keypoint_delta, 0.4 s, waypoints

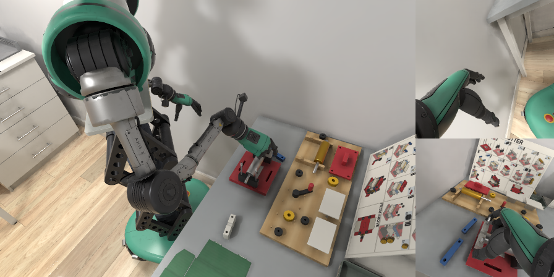R 128 721 621, 19 93 32, 86 0 -52, 54, tips 15 0 125, 15 95 125, 6 43 68, -10 40 60, -22 40 54. L -176 835 954, 0 100 0, -97 0 -24, 96, tips 15 12 123, 21 -106 124, 4 -106 125, -13 -107 122, -28 -104 102. Base. Camera 1579, -7 72 69, 100 9 0

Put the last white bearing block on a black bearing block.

R500484500496500502504500498t500500500i500501500m500501505r500500503l501499504 L500500501500501499500501499
